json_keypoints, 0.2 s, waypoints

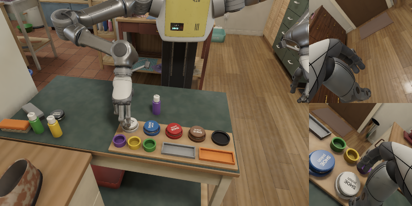R 642 -250 869, 3 -1 -100, 100 -3 3, 68, tips 12 9 134, 26 93 136, 7 93 135, -11 43 71. L 565 401 922, 0 0 -100, -100 -9 0, 42, tips 14 -21 134, 25 -80 135, 7 -80 135, -12 -81 131. Base. Camera 1193 -137 1376, -78 -2 -63, -2 100 0
{"right": {"points": [639.4, -249.8, 988.5, 598.6, -249.3, 867.5, 686.3, -251.5, 869.7], "thumb": [11.8, 9.2, 133.9], "index": [25.9, 93.3, 135.7], "middle": [7.0, 93.0, 135.2], "ring": [-10.7, 43.3, 70.9]}, "left": {"points": [565.0, 401.3, 1041.6, 534.0, 398.6, 921.6, 596.2, 403.9, 921.6], "thumb": [13.7, -21.3, 134.5], "index": [24.7, -80.1, 135.4], "middle": [6.8, -79.8, 135.2], "ring": [-11.5, -80.7, 131.5]}, "base": [0.0, 0.0, 0.000]}

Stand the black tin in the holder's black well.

{"right": {"points": [627.7, -285.1, 1001.4, 585.8, -286.2, 880.3, 675.4, -284.2, 882.5], "thumb": [11.9, 8.0, 133.9], "index": [25.9, 94.3, 135.7], "middle": [6.9, 94.1, 135.2], "ring": [-10.7, 43.6, 70.8]}, "left": {"points": [564.8, 401.3, 1041.7, 533.7, 398.7, 921.7, 596.1, 404.0, 921.8], "thumb": [13.3, -21.2, 134.5], "index": [24.6, -79.5, 135.4], "middle": [6.7, -79.7, 135.2], "ring": [-11.5, -81.3, 131.4]}}
